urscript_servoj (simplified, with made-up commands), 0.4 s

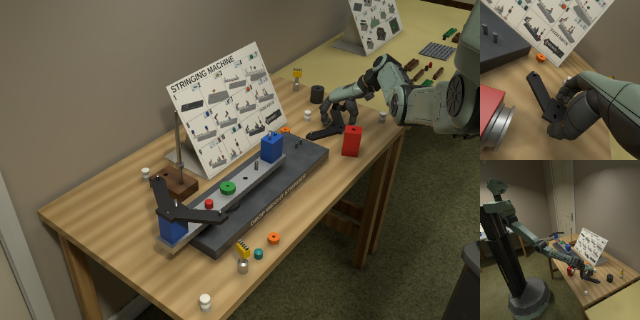R joints 24 53 34 34 -71 -69, 791 -183 24, 0 0 -100, 78 62 0, 62, tips 19 16 149, 31 96 150, 8 97 150, -13 49 80. Torso joints 573. Base. Camera -418 601 895, 76 -27 -59, -33 -94 1
servoj([0.4107, 0.9225, 0.5859, 0.5932, -1.2336, -1.2044])
rq_move(119)
set_thumb([0.019, 0.016, 0.149])
set_index([0.031, 0.096, 0.150])
set_middle([0.008, 0.097, 0.150])
set_ring([-0.013, 0.049, 0.080])
set_torso([0.573])
set_base([0.000, 0.000, 0.0000])

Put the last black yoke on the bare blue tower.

servoj([0.4095, 0.9246, 0.5738, 0.5951, -1.2244, -1.2092])
rq_move(118)
set_thumb([0.020, 0.016, 0.149])
set_index([0.031, 0.097, 0.150])
set_middle([0.008, 0.096, 0.150])
set_base([0.000, 0.000, 0.0002])
